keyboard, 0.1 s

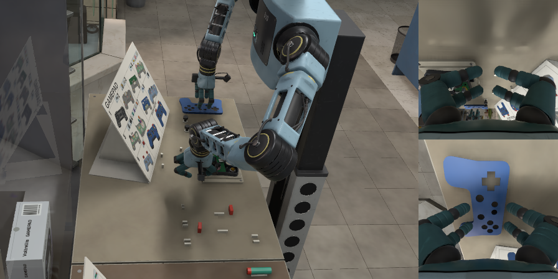R 103 1039 1679, -1 100 0, 14 0 -99, 54, tips 19 -35 118, 19 35 118, -19 35 118, -19 -35 118. L 77 1016 1232, -5 94 34, -99 -1 -12, 16, tips 19 16 109, 19 -16 109, -19 -16 109, -19 16 109. Base. Camera 1069, 7 58 81, 99 -12 0

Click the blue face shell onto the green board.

R> f3 s1
